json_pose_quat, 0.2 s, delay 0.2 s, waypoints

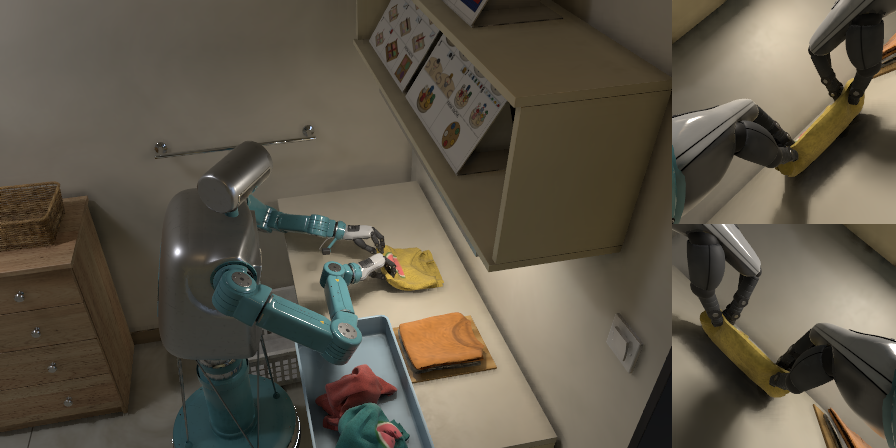R 571 10 65, 60 16 -78, 75 20 63, 3, tips 15 34 125, 20 53 126, 4 52 127. L 570 130 67, 61 -16 -78, -75 20 -63, 0, tips 15 -36 125, 20 -52 126, 4 -51 126. Base. Camera 180 -1426 1378, 13 79 -60, 98 -18 -3
{"right": {"position": [0.571, 0.010, 0.065], "rotation": [0.201, 0.573, 0.750, 0.263], "gripper": 0.003, "thumb": [0.015, 0.034, 0.125], "index": [0.020, 0.053, 0.126], "middle": [0.004, 0.052, 0.127]}, "left": {"position": [0.570, 0.130, 0.067], "rotation": [0.202, -0.577, 0.746, -0.263], "gripper": 0.000, "thumb": [0.015, -0.036, 0.125], "index": [0.020, -0.052, 0.126], "middle": [0.004, -0.051, 0.126]}, "base": [0.000, 0.000, 0.000]}

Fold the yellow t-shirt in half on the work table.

{"right": {"position": [0.561, 0.011, 0.052], "rotation": [0.190, 0.577, 0.755, 0.248], "gripper": 0.000, "thumb": [0.017, 0.055, 0.118], "index": [0.020, 0.039, 0.121], "middle": [0.005, 0.043, 0.122]}, "left": {"position": [0.561, 0.130, 0.054], "rotation": [0.192, -0.580, 0.752, -0.246], "thumb": [0.017, -0.056, 0.118], "index": [0.020, -0.038, 0.121], "middle": [0.004, -0.044, 0.123]}, "base": [0.000, -0.001, 0.000]}
